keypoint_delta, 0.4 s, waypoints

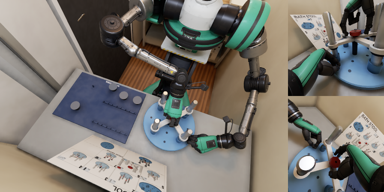R 160 671 228, 2 100 0, -19 1 -98, 58, tips 15 10 124, 24 83 126, 6 83 125, -10 40 62, -22 39 57. L 254 766 148, -44 83 35, 87 29 40, 0, tips 16 -44 123, 23 -51 125, 6 -48 123, -10 -43 56, -22 -42 51. Base. Camera 804, 2 89 45, 100 -2 0

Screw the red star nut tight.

R499501499446502484556499515t500501500i500500500m500500500r500500503l501500502 L500506500502501502502501501t502484493i498509496m499506498r500500500l500500500 B500500500
